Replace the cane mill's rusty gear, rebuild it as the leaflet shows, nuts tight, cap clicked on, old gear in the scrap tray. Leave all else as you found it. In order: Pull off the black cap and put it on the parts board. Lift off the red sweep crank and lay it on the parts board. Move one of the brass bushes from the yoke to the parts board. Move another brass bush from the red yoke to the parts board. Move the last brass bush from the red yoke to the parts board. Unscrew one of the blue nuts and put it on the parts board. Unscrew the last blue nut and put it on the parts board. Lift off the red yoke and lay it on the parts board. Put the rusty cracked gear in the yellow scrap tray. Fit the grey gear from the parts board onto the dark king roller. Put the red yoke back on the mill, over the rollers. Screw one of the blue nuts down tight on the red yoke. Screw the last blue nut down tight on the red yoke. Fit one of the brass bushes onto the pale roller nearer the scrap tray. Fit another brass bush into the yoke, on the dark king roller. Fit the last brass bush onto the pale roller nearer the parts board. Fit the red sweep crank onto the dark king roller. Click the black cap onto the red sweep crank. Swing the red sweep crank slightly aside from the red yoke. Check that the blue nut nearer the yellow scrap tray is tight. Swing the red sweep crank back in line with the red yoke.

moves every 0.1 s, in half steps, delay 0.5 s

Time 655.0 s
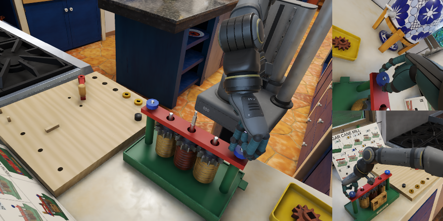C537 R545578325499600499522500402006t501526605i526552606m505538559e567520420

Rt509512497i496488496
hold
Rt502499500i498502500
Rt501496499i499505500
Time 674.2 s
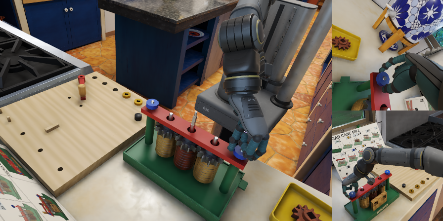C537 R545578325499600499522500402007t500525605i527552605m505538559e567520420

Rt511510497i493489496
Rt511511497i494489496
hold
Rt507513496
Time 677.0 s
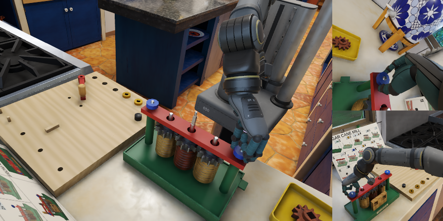C537 R545578325499600499522500403014t509520605i515556605m505538559e567520420

Rt500498500
Rt499499500
hold
Rm500500501
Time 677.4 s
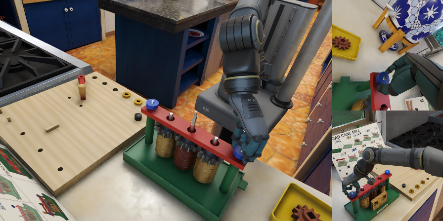C537 R545578325499600499522500403016t512519605i513557605m505538559e567520420

Rt499501500i500501500
Rm500500502
Rt499499500i500503500
R498498500t500494500i500507500
R498494500m500499501
R498490500500504500500
R500484500500508500500m500499501
R500482502500516500500
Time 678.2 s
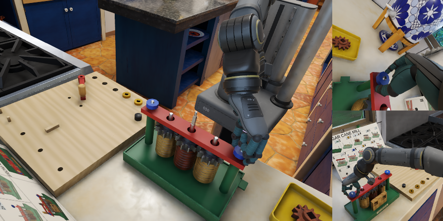C537 R545578325499600499522500402021t513516605i512562605m505538561e567520420

R500482502500526500500
R500482502498532500500
R502482500498532500500
R500484500500526500500
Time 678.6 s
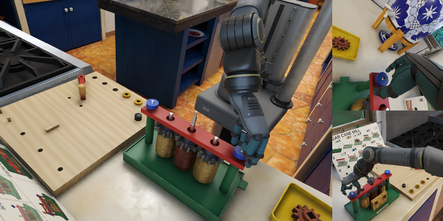C537 R545577325499600499521500402029t513511605i512568605m505537562e567520420

R500490500500520500500
R498494500
hold
hold
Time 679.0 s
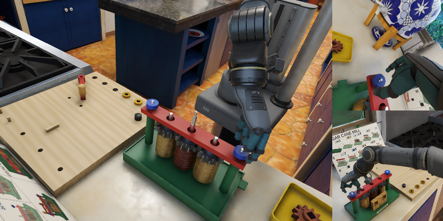C537 R546574325499600499506499400030t513510605i512568605m505537562e569518422

hold
hold
hold
Rt500497500i501503500m500500503
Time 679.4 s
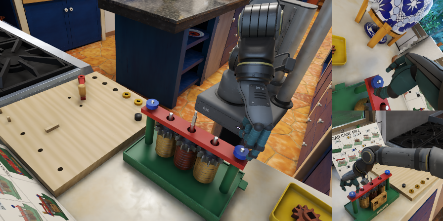C537 R546573325499600499495499400030t513510605i512568605m505537562e572518423

Rt500491501i502510501m499503519
Rt500485500i504517500m498523537
Rt500483499i504517499m498544538
Rt500487498m499548523
Ri502504499m500532506
Rm500516500
hold
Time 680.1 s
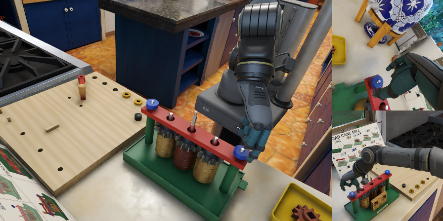C537 R546573325499600499495499400039t513505605i514575606m505537574e572518423

hold
hold
R500500502t500508501i500497501m500497500
R500504502t500514501i500491501m500491500
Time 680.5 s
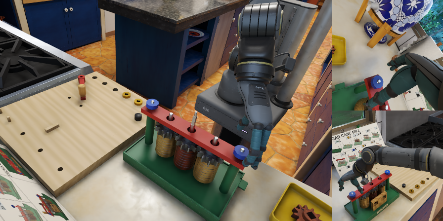C537 R546573325499600499495499400081t513490603i517588605m503585605e572518423

R498508502t500516501i500488501m500488500
R498510500t500513500i500489500m500488500
R498512500t500506500i500490500m500488500
R498512500t500503500i500501500m500499500
R500514502t500508500i500497500m500498500
R500514502t500502500i500499500m500498500
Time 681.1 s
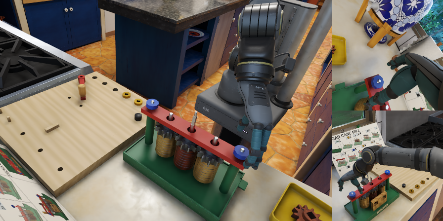C537 R546573325499600499495499400077t513496604i518585605m503586605e572518424

R500512502t500501500m500495500
R498510500i500497500
R498510500
Ri500497500
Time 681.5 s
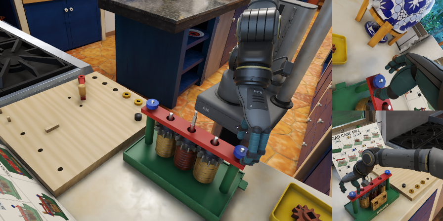C537 R546575325499600499495499400053t513508604i518573606m503572605e572518423

Rt500504500i500499500m500498500
Rt500499500i500499500m500499500
Rt500499500
hold
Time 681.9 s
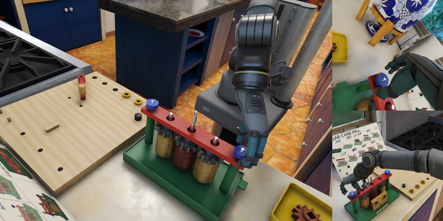C537 R546577325499600499495499400048t513510604i518572606m503570606e571518423

hold
R498502502t500505500i500495500m500495500
hold
Ri500495500m500494500
Rt500504500i500494500m500494500
Rt500504500i500494500m500494500
Rt500504500i500493500m500494500
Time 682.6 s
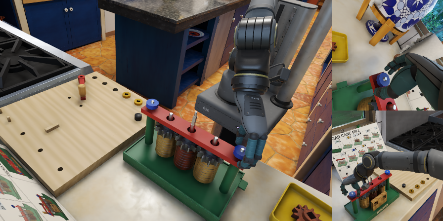C537 R546578325499600499495499400046t513510604i518569606m503568606e571518423

Rt500504500i500493500m500494500
Rt500504500i500493500m500494500
Rt500501500i500497500m500499500
Rt501511497i500491497m500496498
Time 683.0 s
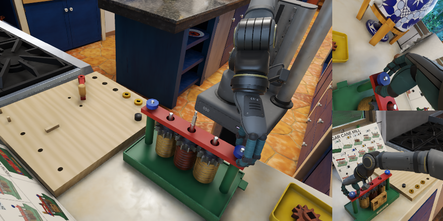C537 R546579325499600499495499400035t513515604i518563606m503562606e571518423

R498500502t502522493i499485494m500493496
Rt503530489i499480492m501490495
hold
Ri499480492m501490496
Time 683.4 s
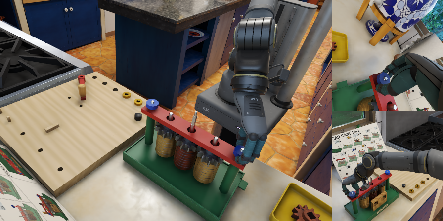C537 R546579325499600499495499400023t513519604i518555606m503555606e571518423

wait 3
R496500501500506500500
R496500501500510500500
R496498501500514500500
R496498501500514500500
R496500501500514500500
R496500501500514500500
R496500501500516500500
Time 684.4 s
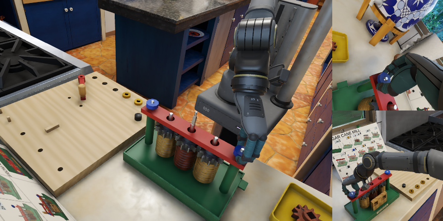C537 R546579325499600499494499400022t514520604i517555605m504554605e571518423

R496500501500516500500
R494500501500516500500
R493500503500514500500
R493500503500514500500
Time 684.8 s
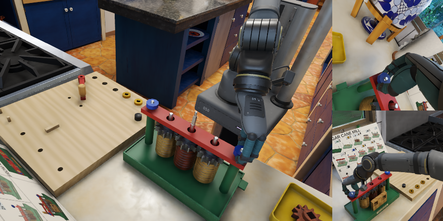C537 R546579325499600499487499401022t513520604i517555605m504555605e572518423

R493500503500516500500
R493500503500516500500
R493498503500516500500
R493498503500516500500
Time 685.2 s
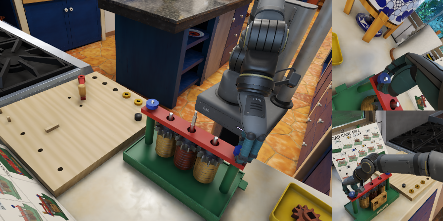C537 R546579325499600499477499403022t512520604i517554605m504555605e573517424

R493498503500516500500
R493500503500516500500
R493498503502514500500
R493498503502514500500
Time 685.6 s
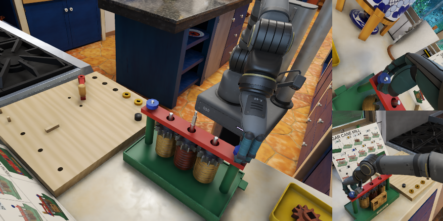C537 R546579325499600499469499405022t512520604i517554605m504555605e574517424

R493498503500514500500
R493498503500512500500t506529489
hold
hold
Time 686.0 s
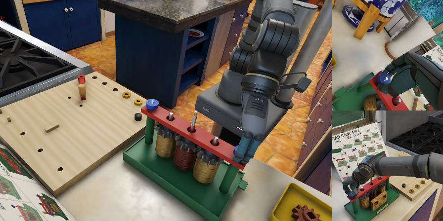C537 R546579325499600499461499408022t511520604i518554605m504555605e575517424

hold
R493498503500506500500t507531487i499479491m500488495
R493498503500510500500t507533486i499478491m500487495
R493498503500514500500
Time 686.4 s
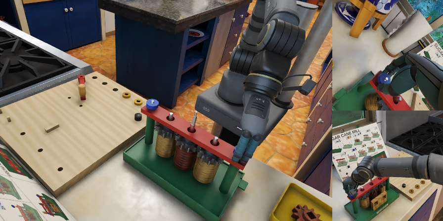C537 R546579324499600500454499411022t511521604i518554605m504555605e575517424

R493498503500516500500t507533486
R493500503500516500500
R493500503500516500500
R495500503500516500500
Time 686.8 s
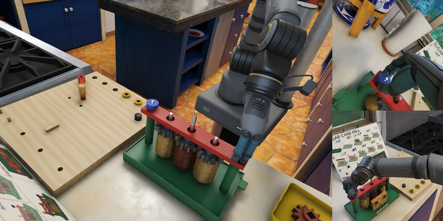C537 R546579324499600500453499412022t511521604i518554605m504555605e575517423

R495498503500516500500
R495500503502516500500
R495500503502516500500t509533486
R495500503500516500500
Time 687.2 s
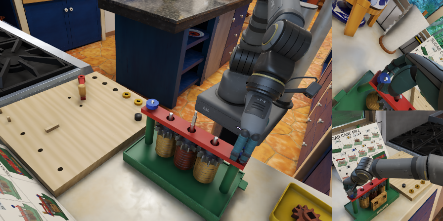C537 R546579324499600500446499416021t511521604i519554605m503555605e576517423

R495500503500516500500
R495500503500516500500
R495500503500516500500
R495500503500516500500
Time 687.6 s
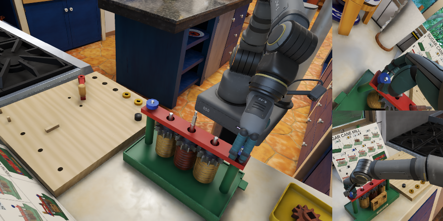C537 R546579324499600500439499421021t511521604i519554605m503555605e576517422

R495498503500516500500
R495498503502514500500t510533485
R495500503502510500500
R495500503500508500500
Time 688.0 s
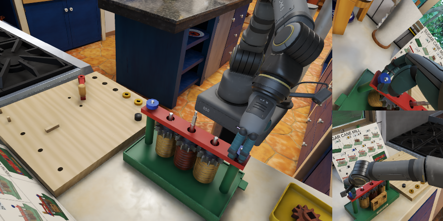C537 R546579324499600500432499426021t511521604i519553605m503555605e577518421

R495500503500506500500
R495500503500506500500
R495500503502506500500
R495500503500508500500
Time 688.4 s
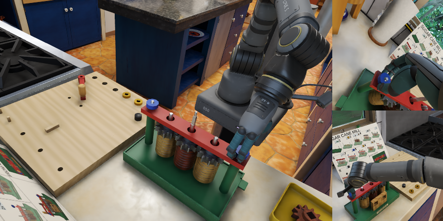C537 R546579324499600500426499432021t511521604i519553605m503555605e577518420

R495500503500508500500
R495500503500508500500
hold
R495500503502506498500
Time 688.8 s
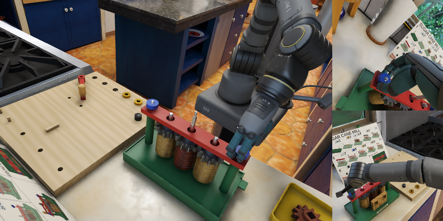C537 R546579324499600500424499435021t513521604i519553605m503555605e577518420

R495500505500506498500
R495500505500508500500
R495500505500508500500
hold
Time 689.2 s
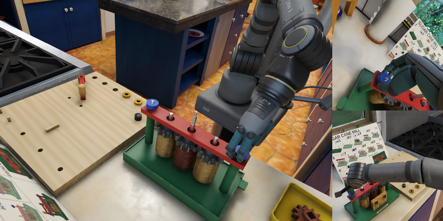C537 R546579324498600500422499437021t513521604i519553605m503555605e577518420

R495500503500508500500
R495500503500508500500
R495500505502508500500
R495500505502506498500
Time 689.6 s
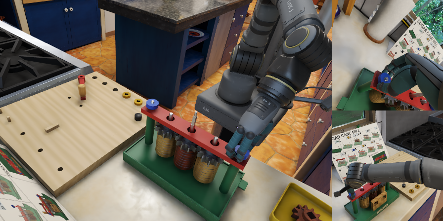C537 R546579324499600500421499439021t513521604i519554605m503555606e577518419

R495500505502508500500
R495500505500508500500
R498498502500498500500
hold
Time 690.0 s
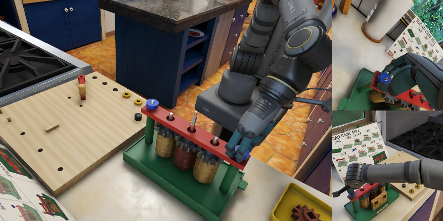C537 R546579324499600500419499442021t513521604i519553605m503555606e577518419

Rt509533485i498478490m501486494
hold
hold
R497498504500500500500i502479491
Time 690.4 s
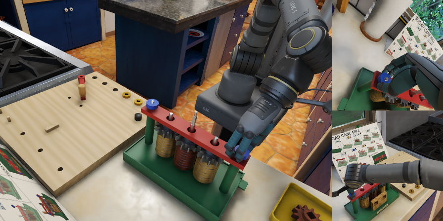C537 R546579324498600500417499444021t513521604i519554605m503555606e577519418

hold
hold
Rt504533486i494480491
hold
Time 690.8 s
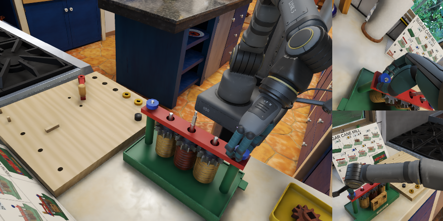C537 R546579324499600500419499442021t514521604i515554605m503555606e577519418

hold
Rt504531486i500480492m500485493
Rt494517491i502480491m500487495
Rt495504498i503484493m500492497
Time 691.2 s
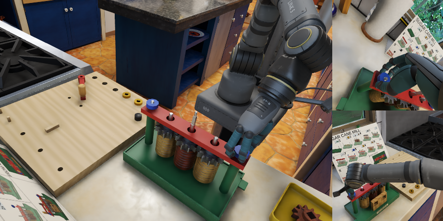C537 R546579324499600500419499441019t517521604i525550604m504555605e577519419

Rt493491505i502495498m500502500
Rt490472510i501514502m500514502
Rt490463509i502523502m500519501
Rt490463508i502524501m500518501
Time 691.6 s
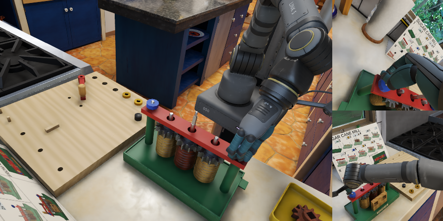C537 R546579322499600500419499441000t522547595i514546603m504549603e577519418

Rt487460506i502513500m500510500
Rt484458504i501504500m500503500
R502506514t482456502
Rt479457498
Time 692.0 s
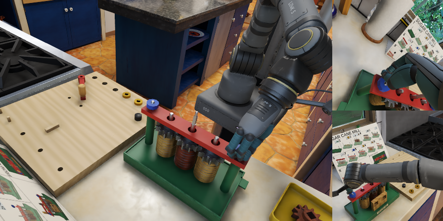C537 R546579323499600500419499441000t523545596i516548604m503552604e577519418

Rt494492499
Rt504512502
Rt507518503
hold
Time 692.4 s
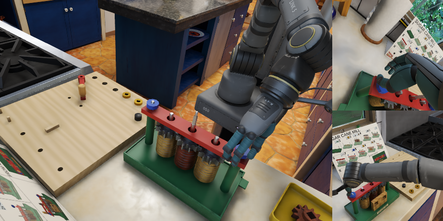C537 R546577322499600499419498442028t524529601i518569605m503569605e577519418

Rt503507500
Rt501503500
hold
hold
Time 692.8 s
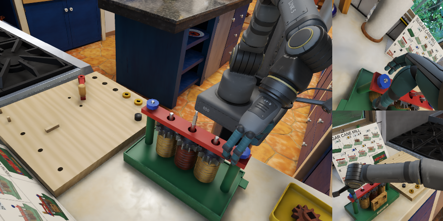C537 R546579324499600500419499442059t507497603i518569605m503568605e577519419

hold
R498494502500502500500
R497488504
R497474504
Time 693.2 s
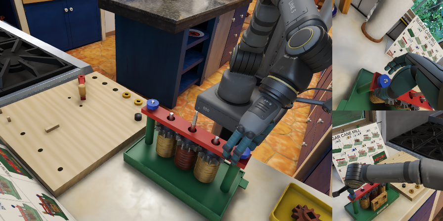C537 R546579324499600500419499442046t513510604i518569605m503568605e577519418

R497462504
R497446504
R493436507
R482432524
R469436546
R451456572
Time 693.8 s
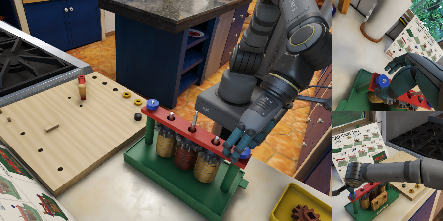C537 R546577324498600500418499442046t513510604i518569605m503568605e577518419

R441480588
R435498600500498498500
R432504603
R432504603502496500500
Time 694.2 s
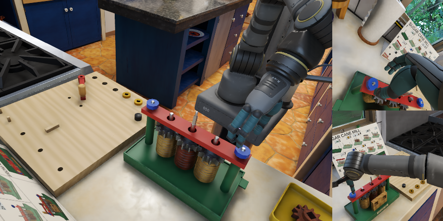C537 R545567326499600500418499442046t513510604i518569605m503568605e578518421

R432502603502498500500
R435502602502498500500
R435500602
R435502602502498500500
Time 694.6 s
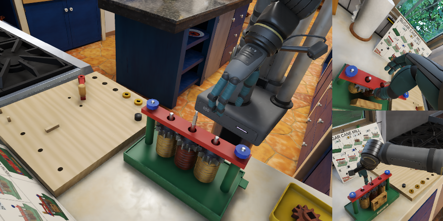C537 R536561340499600500419499442046t513510604i518569605m503568605e579515432

R433504601502496500500
R433508601
R435514600
R440530592500498498500
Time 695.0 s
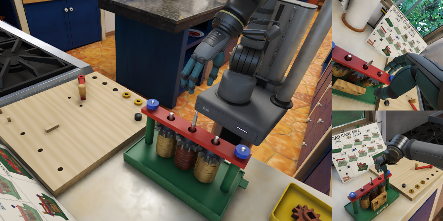C537 R525562358499600500420499441046t513510604i518569605m503568605e583515444

R448554581
R459580559500496500500
R472600538
R485608520
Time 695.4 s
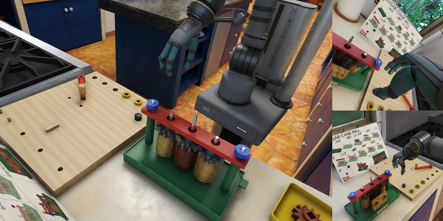C537 R513563376499600501421499439046t513510604i518569605m503568605e585515451

R493608509502500500500
R498598502
R498584500
R498566500
